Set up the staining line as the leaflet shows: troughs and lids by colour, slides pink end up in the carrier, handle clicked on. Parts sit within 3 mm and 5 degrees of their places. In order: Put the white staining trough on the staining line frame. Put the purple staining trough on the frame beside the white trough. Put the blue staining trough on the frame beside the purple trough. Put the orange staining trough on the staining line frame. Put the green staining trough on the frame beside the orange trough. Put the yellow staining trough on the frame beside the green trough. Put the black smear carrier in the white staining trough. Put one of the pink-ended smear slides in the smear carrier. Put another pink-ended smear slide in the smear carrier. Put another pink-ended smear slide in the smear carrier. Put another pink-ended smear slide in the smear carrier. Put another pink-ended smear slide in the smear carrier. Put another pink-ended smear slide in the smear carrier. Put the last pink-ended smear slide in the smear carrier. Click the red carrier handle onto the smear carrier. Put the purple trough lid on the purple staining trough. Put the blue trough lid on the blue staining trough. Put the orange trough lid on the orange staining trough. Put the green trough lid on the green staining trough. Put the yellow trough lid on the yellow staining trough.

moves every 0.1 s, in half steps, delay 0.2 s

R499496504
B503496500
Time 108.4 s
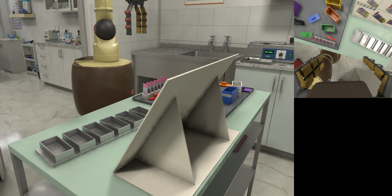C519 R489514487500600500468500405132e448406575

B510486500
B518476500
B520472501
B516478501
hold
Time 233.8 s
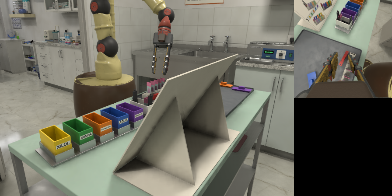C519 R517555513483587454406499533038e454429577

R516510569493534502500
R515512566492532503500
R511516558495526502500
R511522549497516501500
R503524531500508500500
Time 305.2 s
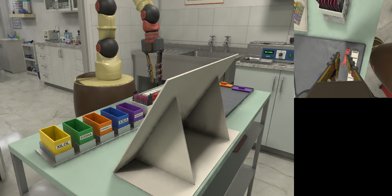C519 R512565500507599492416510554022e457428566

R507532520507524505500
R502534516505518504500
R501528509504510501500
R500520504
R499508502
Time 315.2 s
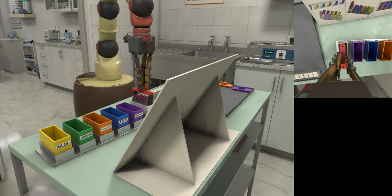C519 R496558450501600499430500429013e461437536

hold
hold
hold
hold
R499500504
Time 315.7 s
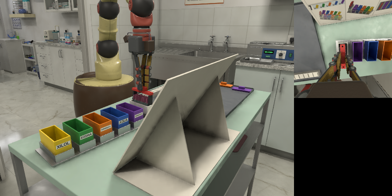C519 R496558450501600499430500429013e461437536

R499504504
R499508504
R496510505
R498510506502500501500
hold
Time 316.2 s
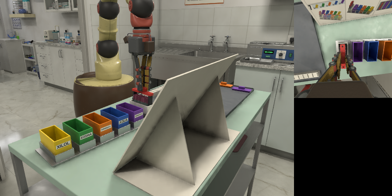C519 R496558450502600498430500429013e461437536

hold
hold
R498500506502500501500
R498490506500500500500
R498482506
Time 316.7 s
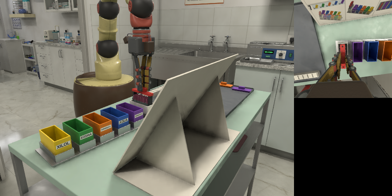C519 R496558450502600498430500429013e461438536

R499476504
R497480503
hold
hold
hold
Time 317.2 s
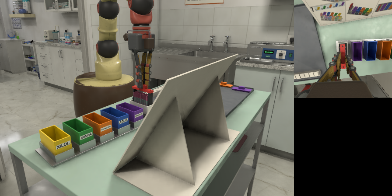C519 R496555450502600498430500429013e460437538

R499504504
R499512504
R499514504
R499508504
hold
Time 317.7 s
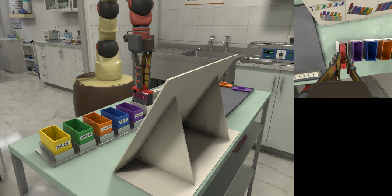C519 R496558450502600498430500429013e461437537

R499498504
hold
hold
R499498504499500502514
R499498504499500502511
hold
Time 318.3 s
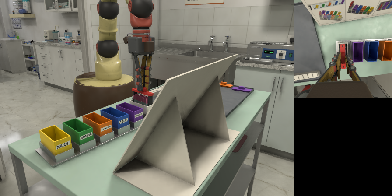C519 R496558450502600498430500429013e461437537

hold
hold
hold
hold
hold
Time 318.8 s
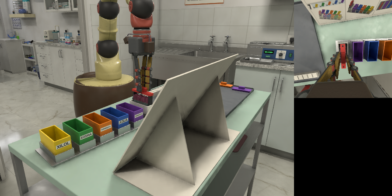C519 R496559450501600498430499429024e461437537

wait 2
R499482502
R499466502
R501456503
R503460508
R525474519
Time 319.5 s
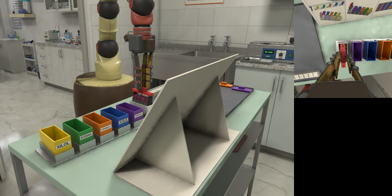C519 R497554450501600498430499429024e460436539

R549488534500498500506
R571496548
R585498557500498500500
R590498561501496498500
R592496562
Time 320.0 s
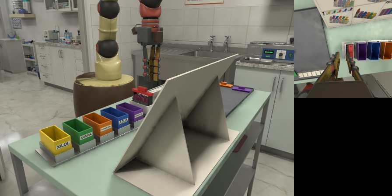C519 R509550458501600497430499428024e464435544

R590496561503498499500
R592498562503496499500
R592498562
R592496562501496498500
R592496562
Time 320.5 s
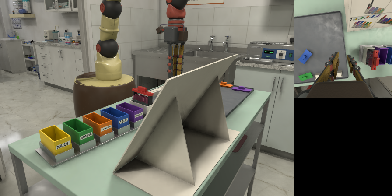C519 R534551474501600498433499426030e473436548

R592496562501496498500
R592496560
R590498560501496498500
R590496561
R592496562501496498500
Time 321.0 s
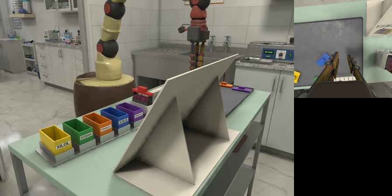C519 R559550491501600498435499424030e484439551

R592496560
R590500560503496499500
R590502560
R592504560501496498500
R590506560
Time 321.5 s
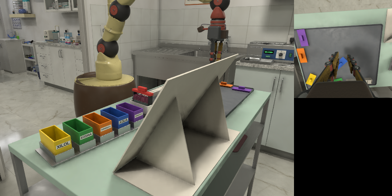C519 R584551507500600499438499422030e498445554

R590510560501496498500
R589516559
R587524556501498498500
R586532556501496498500
R583540552
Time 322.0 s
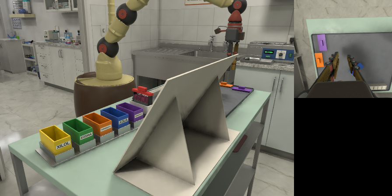C519 R609554523500600499440499420030e516456558

R574550547501498498500
R562556540501498496500
R541556527501498496500
R520550514
R507536505
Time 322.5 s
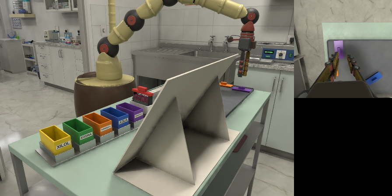C519 R630568537500600500442500419030e531472561

R500522500
R497508497
hold
R496496499
hold
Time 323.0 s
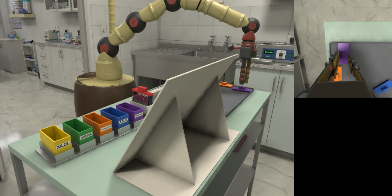C519 R632576538501600500442500419030e533475561

hold
hold
R497496497
R495496496
hold
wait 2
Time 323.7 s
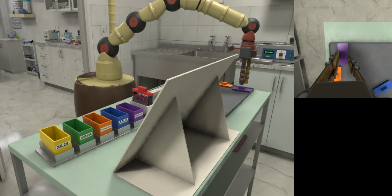C519 R632575537501600500442500419030e532474561

R499506497
R500516496
R499526497
R499526497
R496520499
R496512499
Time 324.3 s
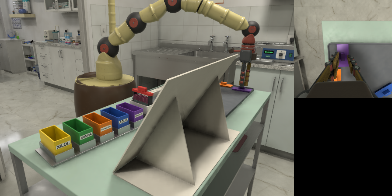C519 R632581537501600500442500419030e534477561

hold
hold
R496498499501500498490
R496498499501500498490
R496498499500500500490
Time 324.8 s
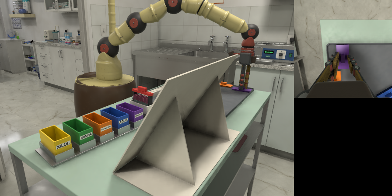C519 R632583537501600500442501419030e534477560

hold
hold
R498498499500500500490
R496498499500500500484
hold
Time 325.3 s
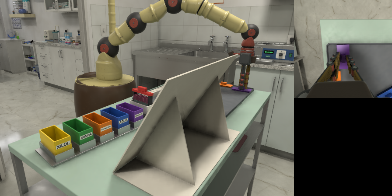C519 R632583537501600500442501419020e534478560

hold
R498496499
hold
hold
hold
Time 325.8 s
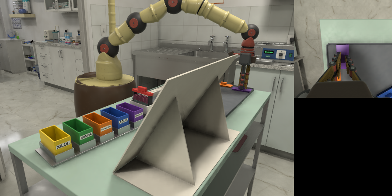C519 R632583537501600500442501419013e534478560

hold
R494480498
R491462494
R477436487
R460418476500502500500
R444414463501502498500
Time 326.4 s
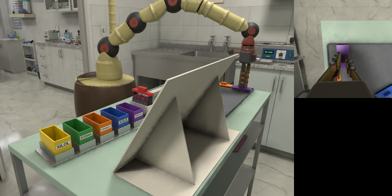C519 R631578536501600500442501418013e531473560

R430424453503502499500
R422436447502504501500
R417444443
R413452442500502500500
R410458440500502500500
